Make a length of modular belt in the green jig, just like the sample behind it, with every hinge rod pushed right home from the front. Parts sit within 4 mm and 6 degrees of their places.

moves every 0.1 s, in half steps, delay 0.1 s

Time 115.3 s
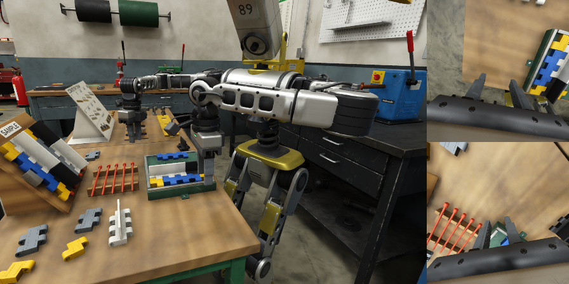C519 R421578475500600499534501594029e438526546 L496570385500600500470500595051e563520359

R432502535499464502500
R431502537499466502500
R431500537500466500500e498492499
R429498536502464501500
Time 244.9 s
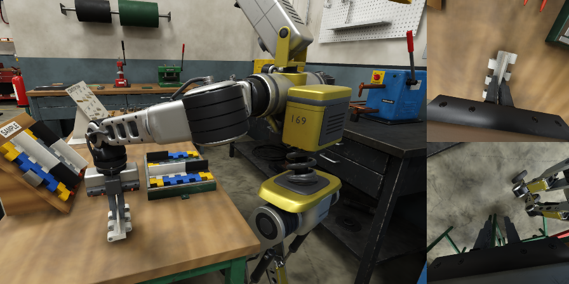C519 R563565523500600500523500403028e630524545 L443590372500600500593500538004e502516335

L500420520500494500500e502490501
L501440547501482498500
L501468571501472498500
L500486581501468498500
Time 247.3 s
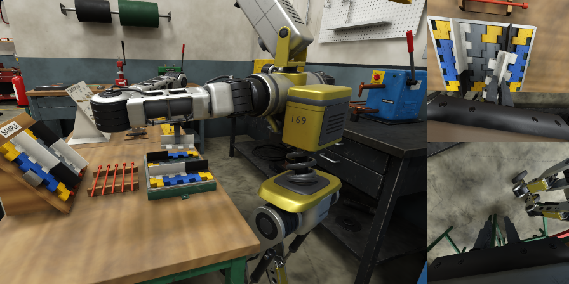C519 R563565523500600500523500403028e630524545 L471571456499600507479493597004e442529390

L518542519502486501500e495514526
L506538507
L499524502
L497518501
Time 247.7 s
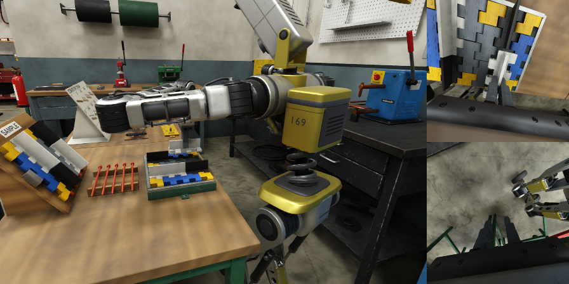C519 R563565522500600500523500403028e630525545 L475578460498600508470492595004e441531393

L496516500
L497512501
L501508503
L502506501
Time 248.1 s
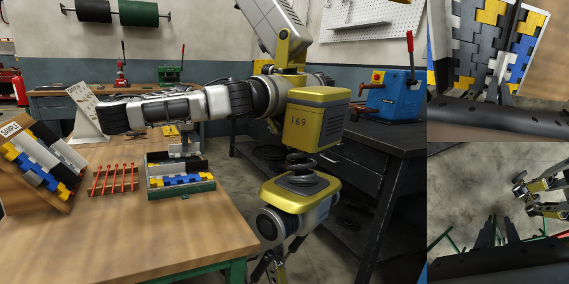C519 R563565523500600500523500403028e630525545 L474582460498600508470492595004e442533392

L502504501
hold
L500500500
hold
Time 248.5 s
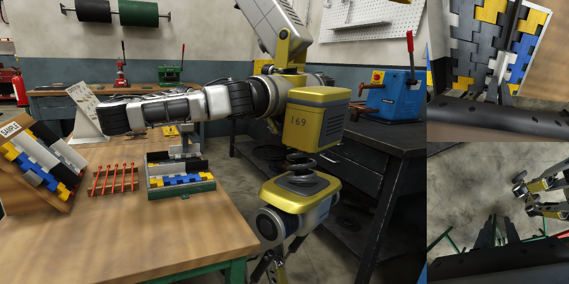C519 R563565523500600500523500403028e630525545 L474583460498600508470492595004e442533393

hold
hold
L497500501
L496502500
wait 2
L500502500
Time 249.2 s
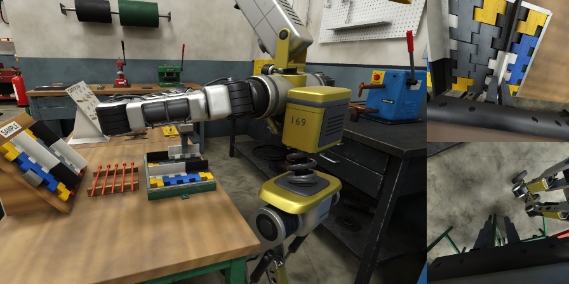C519 R563565523500600500523500403028e630525545 L474583460498600508470492595004e442533392

hold
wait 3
L499500502
L499502502
L500502500
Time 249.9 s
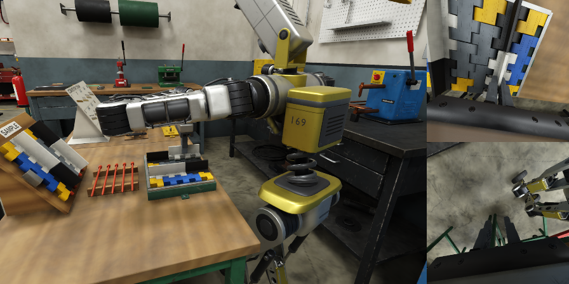C519 R563565523500600500523500403028e630525545 L474584461498600508470492595004e442533392

hold
hold
L500502500
L501504498
L501504498
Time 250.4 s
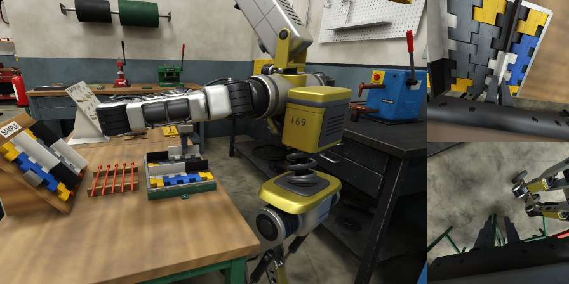C519 R563565523500600500523500403028e630525545 L474584461498600508470492595004e442533392

L500502500
L500504500
L500504500
L500502500
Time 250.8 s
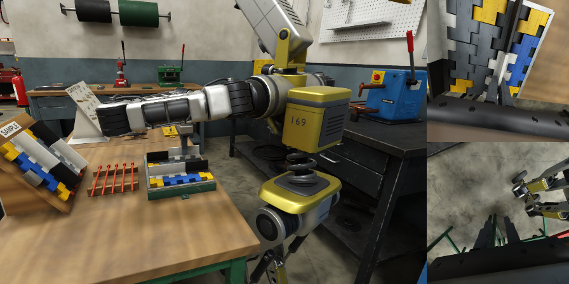C519 R563565523500600500523500403028e630525545 L474585460498600508470492595004e442534392

hold
hold
L500502500500498500500
L500504500497498501500
L500504500496498500500
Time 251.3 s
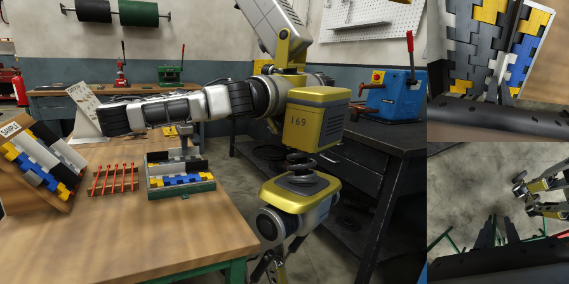C519 R563565523500600500523500403028e630525545 L474586460498600508469492595004e442534392

L502502501496500498500
L502502501495500498500
L499504502
L499504502496500498500
